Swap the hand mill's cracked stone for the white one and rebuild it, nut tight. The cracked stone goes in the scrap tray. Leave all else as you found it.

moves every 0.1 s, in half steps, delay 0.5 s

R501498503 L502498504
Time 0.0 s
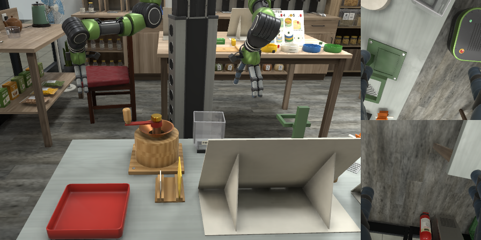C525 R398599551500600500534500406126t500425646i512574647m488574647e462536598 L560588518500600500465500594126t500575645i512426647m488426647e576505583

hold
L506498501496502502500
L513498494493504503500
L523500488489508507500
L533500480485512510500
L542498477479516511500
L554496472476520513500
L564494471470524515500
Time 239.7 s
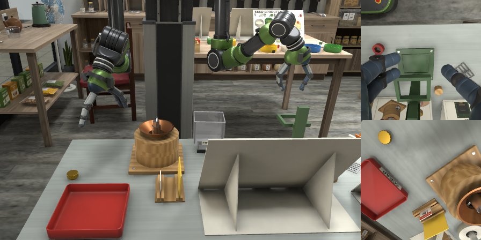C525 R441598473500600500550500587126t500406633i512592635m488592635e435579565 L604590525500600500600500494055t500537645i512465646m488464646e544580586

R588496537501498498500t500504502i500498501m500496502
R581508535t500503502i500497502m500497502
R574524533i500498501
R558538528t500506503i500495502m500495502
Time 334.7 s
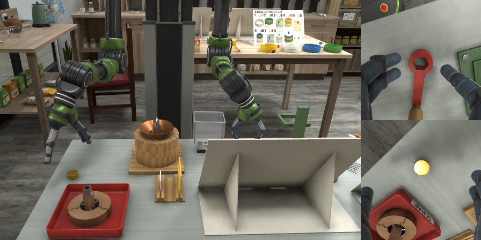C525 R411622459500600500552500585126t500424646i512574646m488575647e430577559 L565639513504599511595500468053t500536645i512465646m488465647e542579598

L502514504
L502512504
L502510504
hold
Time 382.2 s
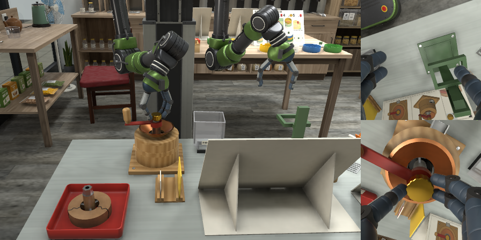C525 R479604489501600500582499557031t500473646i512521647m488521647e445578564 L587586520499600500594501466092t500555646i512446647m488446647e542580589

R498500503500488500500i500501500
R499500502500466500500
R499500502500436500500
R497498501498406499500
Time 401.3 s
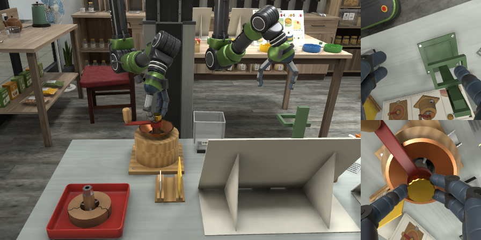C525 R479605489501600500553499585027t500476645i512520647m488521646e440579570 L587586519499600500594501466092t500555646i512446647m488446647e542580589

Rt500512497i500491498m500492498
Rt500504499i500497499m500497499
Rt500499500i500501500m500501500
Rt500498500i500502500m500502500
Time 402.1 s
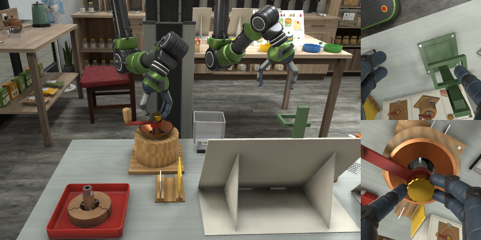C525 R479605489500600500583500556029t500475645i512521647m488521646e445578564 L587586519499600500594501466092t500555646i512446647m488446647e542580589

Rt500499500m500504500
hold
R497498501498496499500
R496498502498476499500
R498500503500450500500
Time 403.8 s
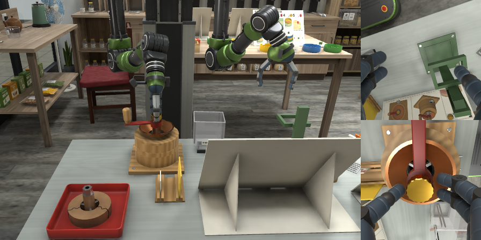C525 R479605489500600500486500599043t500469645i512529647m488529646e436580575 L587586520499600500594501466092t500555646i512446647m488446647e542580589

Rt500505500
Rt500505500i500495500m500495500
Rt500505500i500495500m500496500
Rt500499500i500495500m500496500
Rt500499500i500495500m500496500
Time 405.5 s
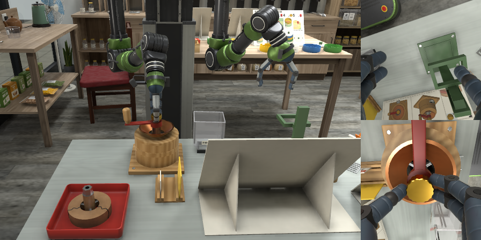C525 R479605489500600500495500600029t500474645i512520647m488520647e435580576 L587586520499600500594501466092t500555646i512446647m488446647e542580589

R499498502500570500500t500513496i500488496m500489496
R499498502500566500500t500514496i500487496m500488496
R500498500502558501500
R500498500502548501500
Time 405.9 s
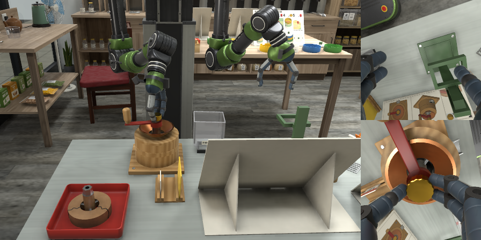C525 R479605489501600500534500594028t500475645i512519647m488520646e438579573 L587586519499600500594501466092t500555646i512446647m488446647e542580589

R499498502500538500500
R499498502500524500500
Rt500511497i500490497m500491497
Rt500504499i500497499m500497499
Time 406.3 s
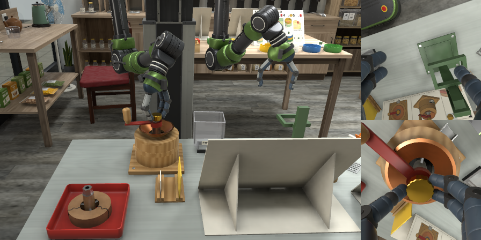C525 R479605489501600500568499573028t500475645i512519647m488520646e442579568 L587586519499600500594501466092t500555646i512446647m488446647e542580589

Rt500499500i500501500m500501500
Rt500498500i500502500m500502500
Rt500497500i500503500m500503500
Rt500496500i500504500m500504500
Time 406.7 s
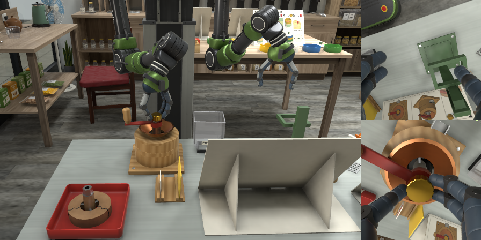C525 R479605489501600500582499557028t500475645i512519647m488520646e444578565 L587586519499600500594501466092t500555646i512446647m488446647e542580589

Rt500495500i500508500m500507500
Rt500498500
Rt500501500
Rt500501500i500502500
R499498502500496500500
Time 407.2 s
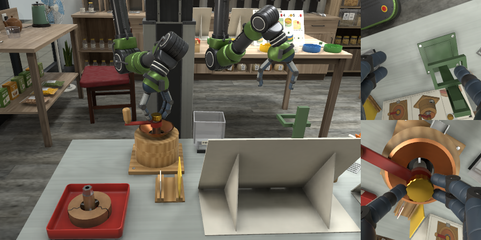C525 R479605489501600500582499557033t500472645i512522647m488522647e445578564 L587586520499600500594501466092t500555646i512446647m488446647e542580589

R499498502500478500500
R499498502500452500500
R497500501498420499500
R497498501498394499500
R496500502498378499500
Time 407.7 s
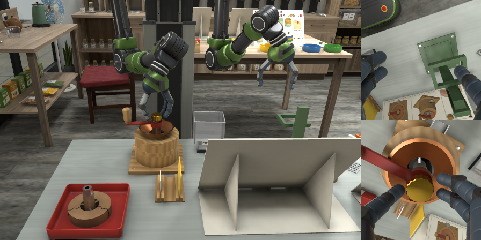C525 R479605489501600500582499557042t500470645i512529647m488529647e445578564 L587586520499600500594501466092t500555646i512446647m488446647e542580589

R498498503498374499500
R499498502497390498500
R500498500497414498500
R499498502497448498500
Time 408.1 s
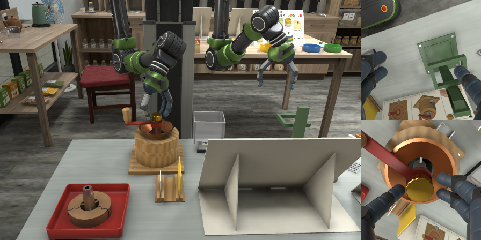C525 R479605489501600501567499575042t500470645i512529647m488529647e442578567 L587586519499600500594501466092t500555646i512446647m488446647e542580589

R499500502498474499500
hold
hold
hold
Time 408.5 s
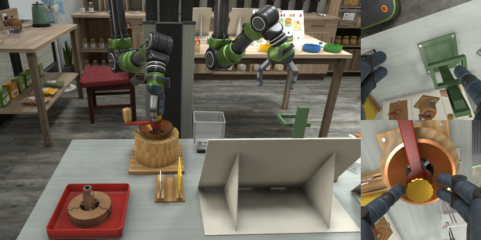C525 R479605489500600502502498600042t500470645i512529647m488529647e436580574 L587586520499600500594501466092t500555646i512446647m488446647e542580589

hold
Rt500504501i500494500m500495500
hold
R499498502t500505500i500494500m500495500
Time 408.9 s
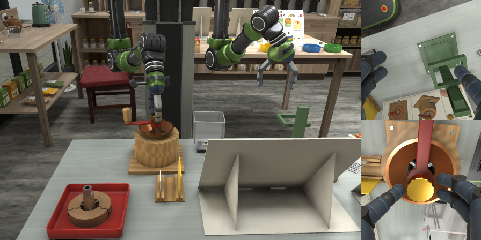C525 R479605489501600500479500598042t500470645i512529647m488529647e435580576 L587586519499600500594501466092t500555646i512446647m488446647e542580589

Rt500506500i500494500m500495500
Rt500503500i500494500m500495500
Rt500501500i500494500m500495500
Ri500499499m500495500
Rt500506498i500496498m500498499
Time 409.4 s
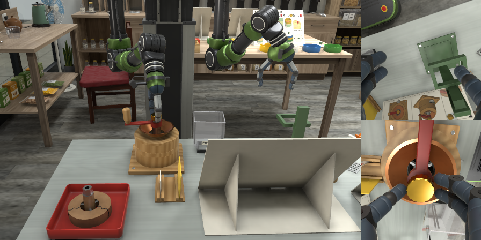C525 R479605489501600501479500598035t500473646i512525647m488525647e435580576 L587586520499600500594501466092t500555646i512446647m488446647e542580589

Rt500512496i500492497m500494498
Rt500518494i500487496m500491496
R499498502500506500500t500518494i500487496m500489496
R499498502500518500500
R499498502500532500500t500516495i500487496
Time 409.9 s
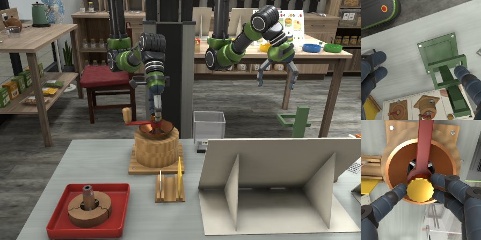C525 R479605489501600501479500598030t500474646i512521647m488520647e435580576 L587586520499600500594501466092t500555646i512446647m488446647e542580589

R499498502500548500500
R499498502500560500500
R499498502499566502500
R498496503499570502500
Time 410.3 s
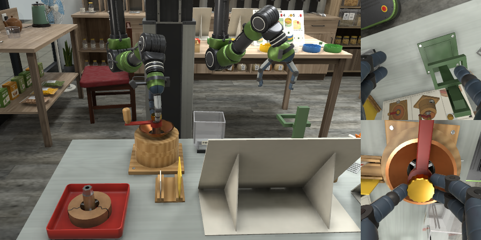C525 R479605489501600501481499598027t500476645i512521647m488520646e435580576 L587586519499600500594501466092t500555646i512446647m488446647e542580589

R498496503499570502500
R498498503500570500500
R498498503500570500500
R498498503500568500500
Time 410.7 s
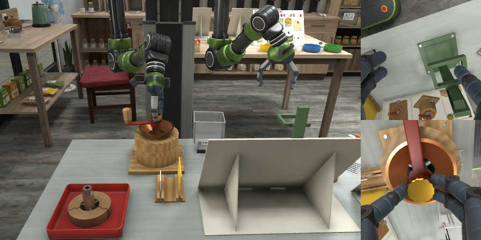C525 R479605489501600501509499600027t500476645i512521647m488520646e436580575 L587586519499600500594501466092t500555646i512446647m488446647e542580589

R500498504500562500500
R499498502500554500500
R499498502500544500500
R498498503502532501500
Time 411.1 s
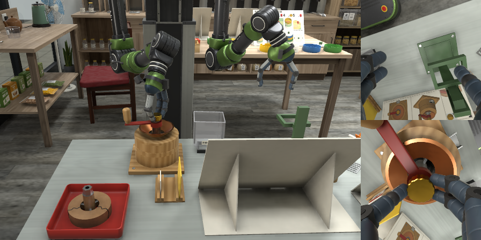C525 R479605489501600500548499588027t500476645i512521647m488520646e439579571 L587586519499600500594501466092t500555646i512446647m488446647e542580589

hold
Rt500508497i500494498m500494498
R498498503500502500500t500501500i500499500m500499500
Rt500498500i500501500m500501500
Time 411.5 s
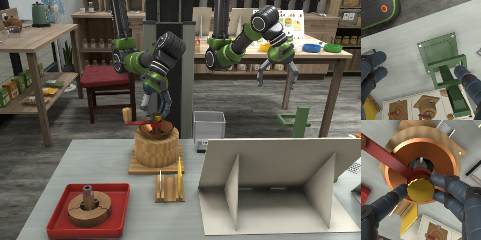C525 R479605489501600500576499565027t500476645i512520647m488520646e443578567 L587586519499600500594501466092t500555646i512446647m488446647e542580589

Rt500497500i500503500m500503500
R499498502t500497500i500504500m500504500
Rt500495500i500507500m500507500
hold
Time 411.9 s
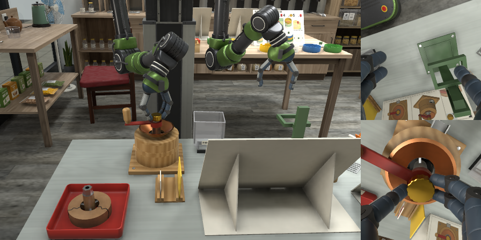C525 R479605489501600500582499557028t500476645i512521647m488520646e445578564 L587586519499600500594501466092t500555646i512446647m488446647e542580589

Rt500498500
hold
hold
R499498502500488500500
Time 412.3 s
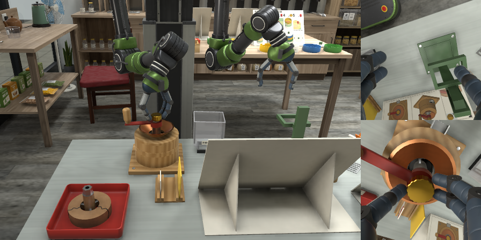C525 R479605489501600500582499557035t500472646i512524647m488524646e444578565 L587586520499600500594501466092t500555646i512446647m488446647e542580589

R499498502500464500500
R498498503500434500500
R498498503498404499500
R498498503498384499500
R499498502498374499500
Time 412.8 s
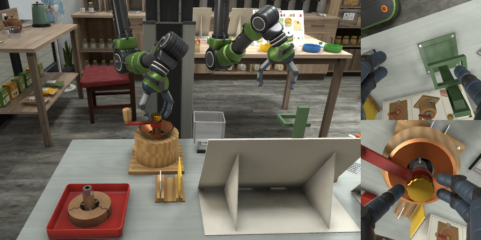C525 R479605489501600500582499557042t500469646i512529647m488529647e445578564 L587586520499600500594501466092t500555646i512446647m488446647e542580589

R499498502497382498500
R497498501497402498500
R497498501497432498500
R500498500498462499500
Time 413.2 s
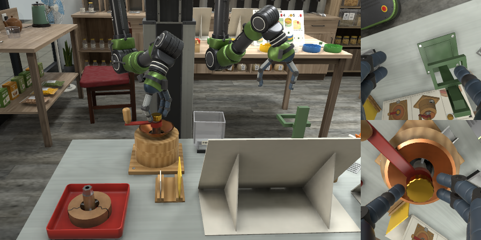C525 R479605489501600501553499585042t500469646i512529647m488529647e442579568 L587586519499600500594501466092t500555646i512446647m488446647e542580589

R499500502
hold
hold
hold
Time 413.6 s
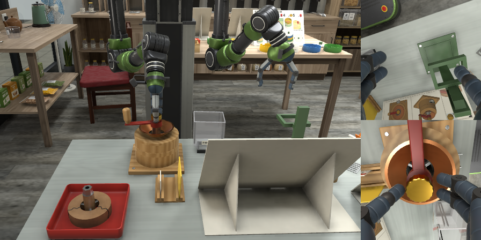C525 R479605489500600501490499600042t500469646i512529647m488529647e436580575 L587586520499600500594501466092t500555646i512446647m488446647e542580589

Rt500505500i500494500m500495500
hold
Rt500505500i500494500m500495500
Rt500505500i500494500m500495500
Rt500500499i500494500m500495500
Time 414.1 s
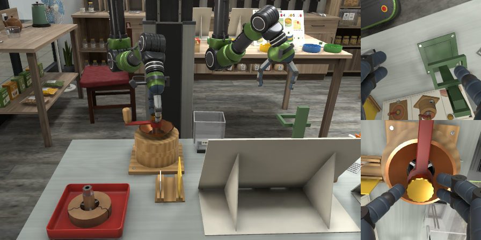C525 R479605489500600501479500598042t500469646i512529647m488529647e435580576 L587586519499600500594501466092t500555646i512446647m488446647e542580589

Rt500499500i500494500m500495500
Rt500499500i500499500m500495500
Rt500503500i500497499m500499500
Rt500510497i500493497m500496498
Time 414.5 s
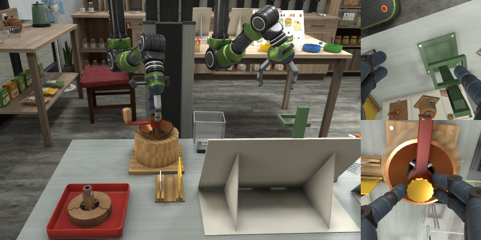C525 R479605489501600501479500598033t500474646i512523647m488524647e435580576 L587586519499600500594501466092t500555646i512446647m488446647e542580589

Rt500515495i500489496m500492497
R500498500500506500500t500511496i500491497m500493497
R499498502498516499500m500493498
R499498502498532499500i500491497
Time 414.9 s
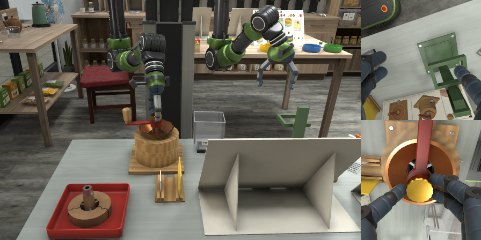C525 R479605489501600501479500598030t500473646i512520647m488520647e435580576 L587586520499600500594501466092t500555646i512446647m488446647e542580589

R499498502500548500500
R500498500500560500500
R500498500500566500500
R500498500499570502500
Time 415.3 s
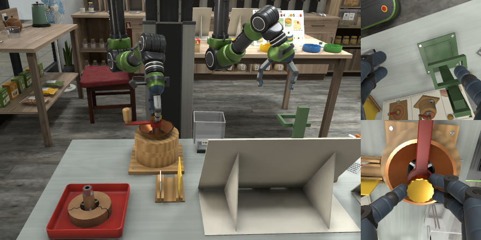C525 R479605489500600501481499598027t500475645i512519647m488520646e435580576 L587586519499600500594501466092t500555646i512446647m488446647e542580589

R499498502499570502500t500511497i500490497m500492497
R499498502499570502500t500512497i500489497m500490497
R499496502500570500500t500514496i500488496
R499496502500568500500t500510498i500491498m500492498
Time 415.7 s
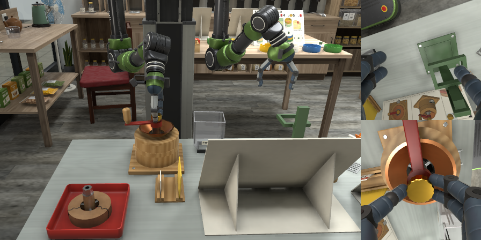C525 R479605489501600501509499600027t500475645i512519647m488520646e436580575 L587586520499600500594501466092t500555646i512446647m488446647e542580589

R499496502500562500500
R498498503500554500500i500491497
R498498503500544500500t500510497
R498498503502532501500
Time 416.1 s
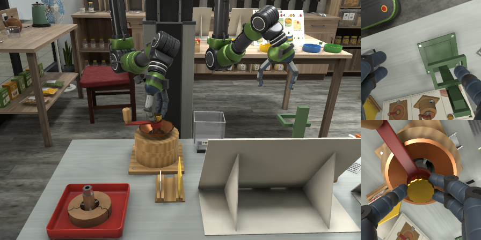C525 R479605489501600500548499588027t500476645i512519647m488519646e439579571 L587586519499600500594501466092t500555646i512446647m488446647e542580589

hold
Rt500505499i500495499m500496499
R498498503500502500500t500501500i500500501m500500501
Rt500498500i500501500m500502500
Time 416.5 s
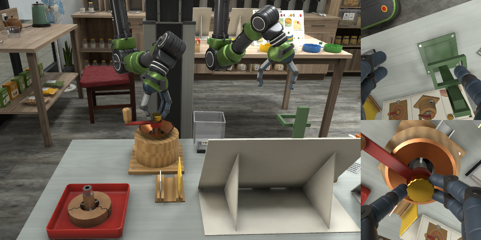C525 R479605489501600500576499565027t500475645i512519647m488520646e443578567 L587586519499600500594501466092t500555646i512446647m488446647e542580589

Rt500497500i500503500m500503500
Rt500496499i500504499m500504499
Rt500494500i500509500m500508500
Rt500497500i500507500m500506500
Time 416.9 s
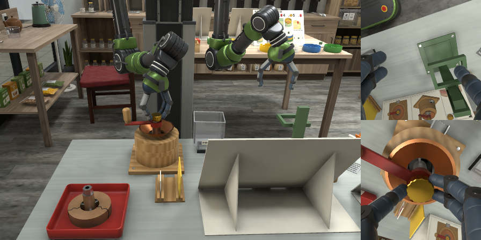C525 R479605489501600500582499557028t500475645i512520647m488520647e444578565 L587586519499600500594501466092t500555646i512446647m488446647e542580589

Rt500499501i500505500
Rt500501500m500502500
hold
R499498502500488500500
R499500502500466500500
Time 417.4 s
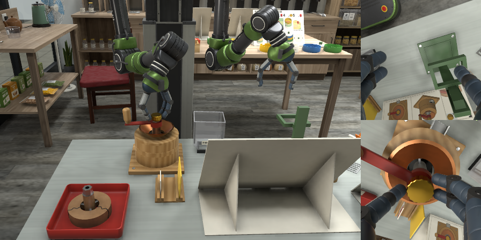C525 R479605489501600500582499557037t500470645i512524647m488525647e444578565 L587586520499600500594501466092t500555646i512446647m488446647e542580589

R499500502500434500500
R499500502498404499500
R497498501498384499500
R497498501497374498500
R499498502497382498500
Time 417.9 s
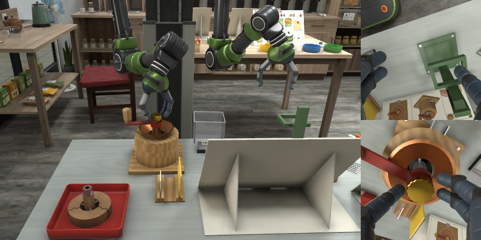C525 R479605489501600500581499558042t500470645i512529647m488529647e444578565 L587586520499600500594501466092t500555646i512446647m488446647e542580589

R500498500497402498500
R500498500497432498500
R499498502498462499500
hold
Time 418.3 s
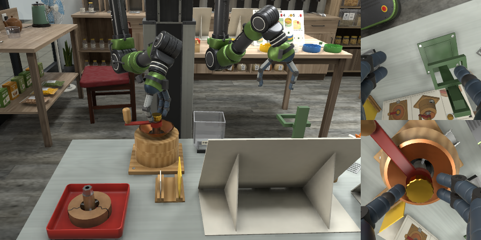C525 R479605489501600502545498589042t500470645i512529647m488529647e440579570 L587586520499600500594501466092t500555646i512446647m488446647e542580589

R499500502
hold
hold
hold
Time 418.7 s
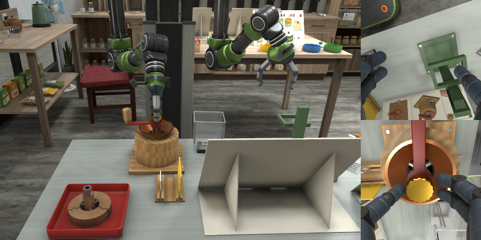C525 R479605489500600501486499599042t500470645i512529647m488529647e435580576 L587586520499600500594501466092t500555646i512446647m488446647e542580589

Rt500504500i500495500m500495500
Rt500505500i500494500
Rm500495500
Rt500505500i500494500m500495500
Rt500499500i500494500m500495500
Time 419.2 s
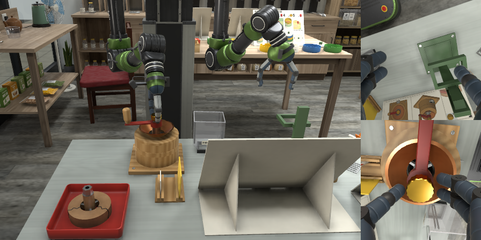C525 R479605489501600501479500598042t500470645i512529647m488529647e435580576 L587586520499600500594501466092t500555646i512446647m488446647e542580589

Rt500499500i500494500m500495500
Ri500499500m500495500
Rt500501500i500498499m500499500
Rt500507498i500494497m500496498
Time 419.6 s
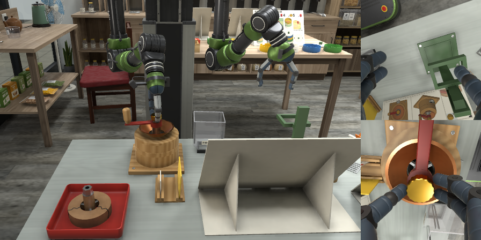C525 R479605489501600501479500598033t500474645i512524647m488524647e435580576 L587586519499600500594501466092t500555646i512446647m488446647e542580589

Rt500513496i500490496m500492497
Rt500512497
R499498502498510499500t500510497
R499496502498524499500
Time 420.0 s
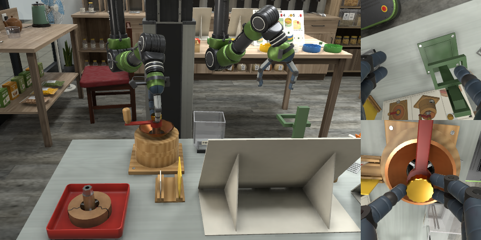C525 R479605489501600501479499598030t500473646i512521647m488520647e435580576 L587586520499600500594501466092t500555646i512446647m488446647e542580589

R499496502500542500500
R499498502500554500500i500491498
R499498502500564500500
R499496502499568502500
R499496502499570502500
R499498502500570500500
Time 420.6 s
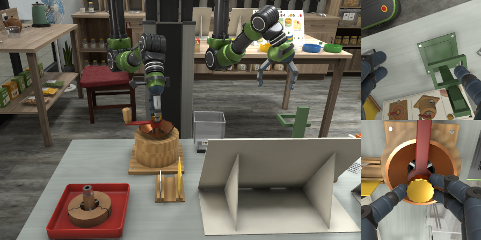C525 R479605489501600500485500599027t500475645i512519646m488519646e435580576 L587586519499600500594501466092t500555646i512446647m488446647e542580589

R497498501500570500500
R499498502500570500500
R499498502502566501500
R499498502502558501500
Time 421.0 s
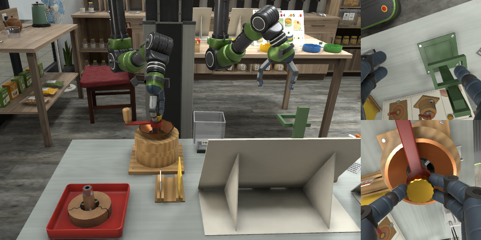C525 R479605489501600500519499598027t500475645i512519647m488519646e437580574 L587586519499600500594501466092t500555646i512446647m488446647e542580589

R499496502500548500500
R499496502499538502500
R499496502499524502500
Rt500507498i500493498m500494498
